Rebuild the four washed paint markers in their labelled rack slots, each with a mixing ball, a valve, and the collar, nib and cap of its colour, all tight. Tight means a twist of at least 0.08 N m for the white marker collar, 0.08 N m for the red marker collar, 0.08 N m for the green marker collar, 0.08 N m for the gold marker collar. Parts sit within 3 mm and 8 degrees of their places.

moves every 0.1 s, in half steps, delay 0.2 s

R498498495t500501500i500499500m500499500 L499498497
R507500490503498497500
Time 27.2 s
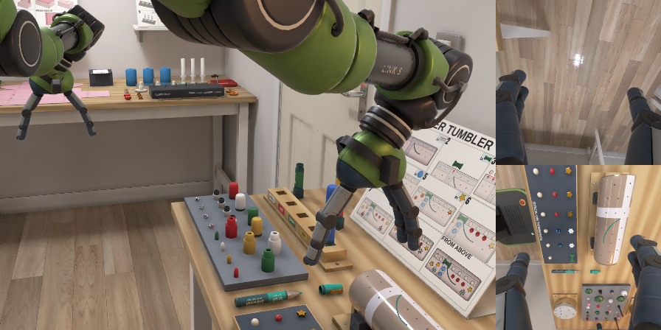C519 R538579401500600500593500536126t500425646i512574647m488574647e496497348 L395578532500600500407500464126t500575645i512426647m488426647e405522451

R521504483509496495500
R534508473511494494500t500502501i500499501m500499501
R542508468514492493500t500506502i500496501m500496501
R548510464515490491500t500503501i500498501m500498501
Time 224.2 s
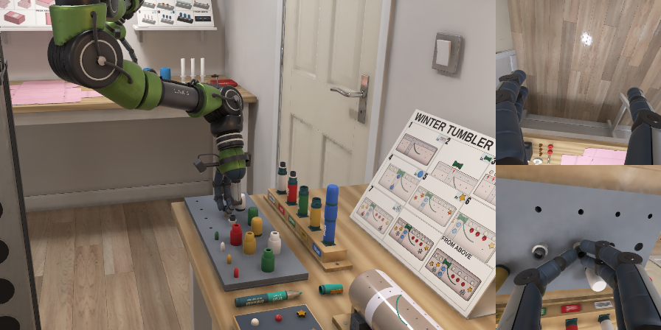C519 R491621527493599514457485589002t500490644i512511646m488509646e429531480 L384568720500600500406500465126t500575645i512426647m488426647e393511639

R498480499
R498478499
R498478499
R499480497
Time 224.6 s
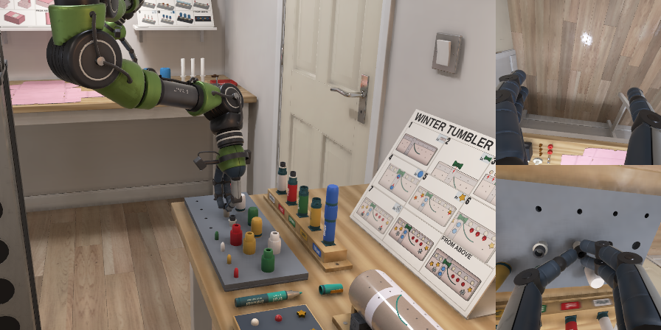C519 R491619528493599514457485589002t500490644i512511646m488509646e428531480 L384568720500600500406500465126t500575645i512426647m488426647e393511639

R499486497
hold
hold
hold
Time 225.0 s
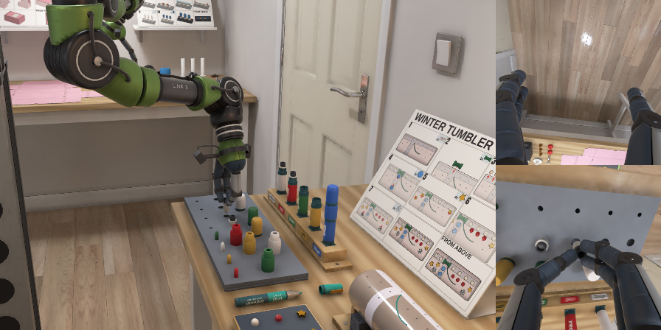C519 R491616528493599514457485589002t500490644i512511646m488509646e427531479 L384568720500600500406500465126t500575645i512426647m488426647e393511639

R499490497
R499480497
R498466495
R500458496
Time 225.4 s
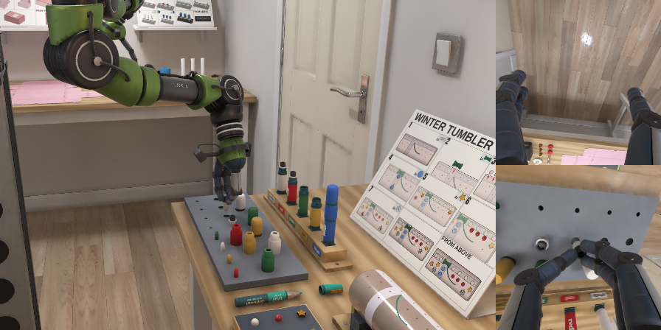C519 R491615528493599514457485589002t500490644i512511646m488509646e427531479 L384568720500600500406500465126t500575645i512426647m488426647e393511639

R501452494
R503448493
R514446493
R527446492502498501500
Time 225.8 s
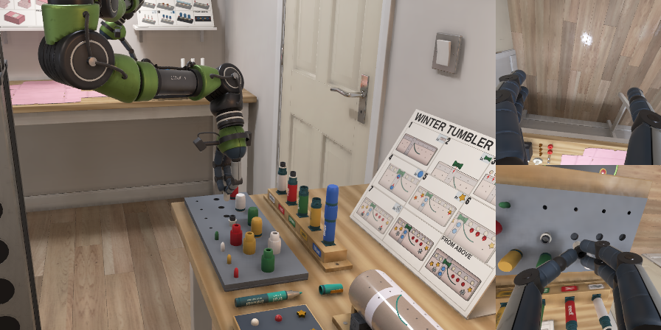C519 R491608527494599514457485589002t500491644i512511646m488509646e426531477 L384568720500600500406500465126t500575645i512426647m488426647e393511639

R545450491t500505498i500492497m500493497
R557458489502498501500
R566464487502498501500
R571470487
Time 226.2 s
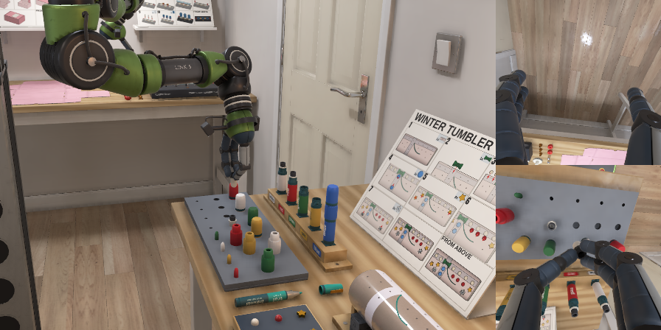C519 R496599526493599515457484589002t500490644i512510646m488509646e426531478 L384568720500600500406500465126t500575645i512426647m488426647e393511639

R571476487500496500500
R573482488501496498500
R573486488503496499500
R574490486
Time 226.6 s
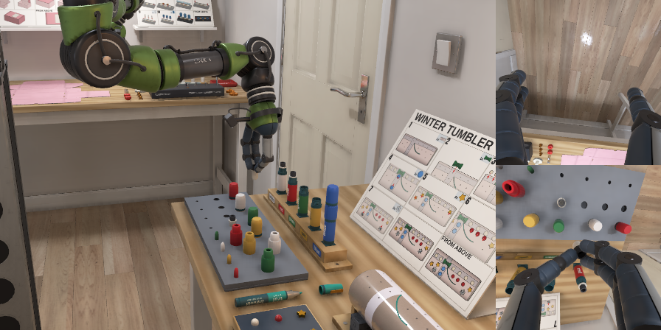C519 R509594524492598515455483588002t500490644i512510646m488509646e432530482 L384568720500600500406500465126t500575645i512426647m488426647e393511639

R570494484502498501500
R568498483
R565500486500498500500
R559502488
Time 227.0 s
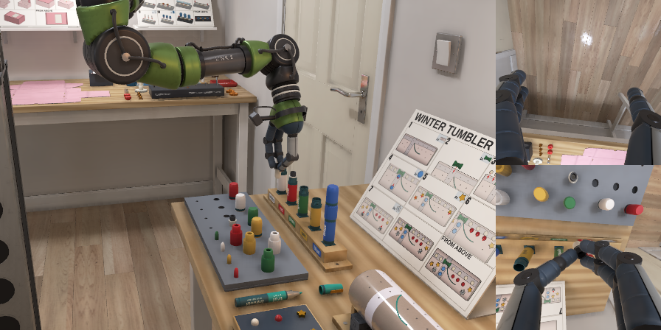C519 R521593523491598517454481587002t500490644i512510646m488509646e441529487 L384568720500600500406500465126t500575645i512426647m488426647e393511639

R552504490
R545506491
R529512493
R516516494501500498500
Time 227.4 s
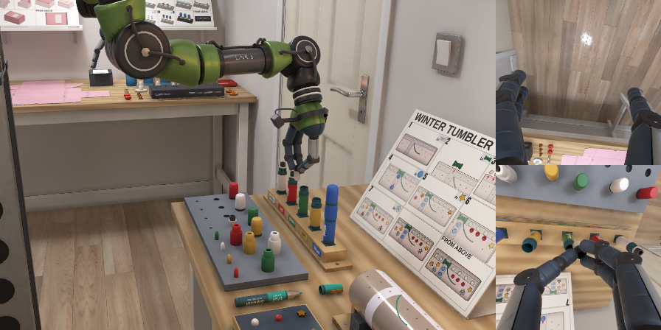C519 R532593521491598516453481586002t500490644i512510646m488509646e450527490 L384568720500600500406500465126t500575645i512426647m488426647e393511639

R504514495
hold
hold
hold
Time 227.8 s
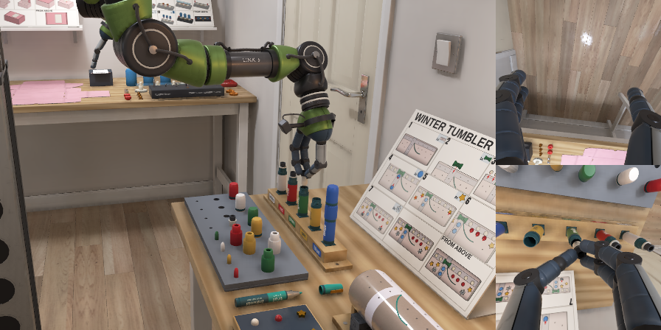C519 R535596520491598517453481586002t500490644i512510646m488509646e453526490 L384568720500600500406500465126t500575645i512426647m488426647e393511639

R499502497
R501504498
R500506500
R500506500
R498506499
